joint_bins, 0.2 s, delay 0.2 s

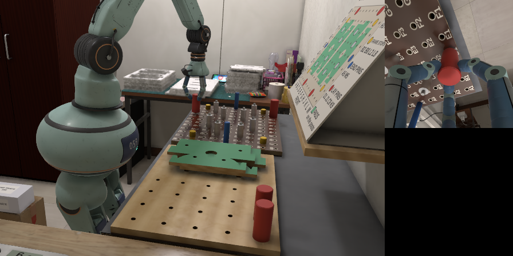R joints -52 24 119 -7 35 -67, 261 335 970, 1 -1 -100, -58 81 -2, 27, tips 0 -21 145, 19 12 146, -17 10 145. Torso joints 320. Base. Camera 500 -1054 1311, -17 93 -32, 98 19 3

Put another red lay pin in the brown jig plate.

128 129 128 128 128 128 20 128 106 140 155 145 149 101 142 148 128 128 128 128
